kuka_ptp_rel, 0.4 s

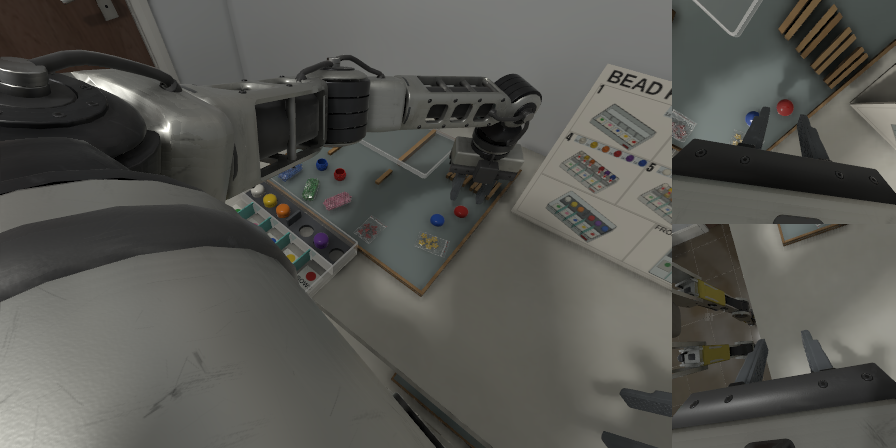R joints 93 55 -115 120 -81 44 -38, 350 -112 944, -4 50 -87, 100 8 0, 48. L joints 65 24 -72 50 -112 81 62, 573 224 859, 0 0 -100, 61 -79 0, 39. Torso joints 476. Base. Head 50 53. Camera 88 57 1341, 39 46 -80, 77 -64 0

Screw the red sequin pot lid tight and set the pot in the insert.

L: PTP_REL {A1 -1.15, A2 -1.98, A3 -0.41, A4 -3.64, A5 -0.40, A6 -2.37, A7 -1.30}
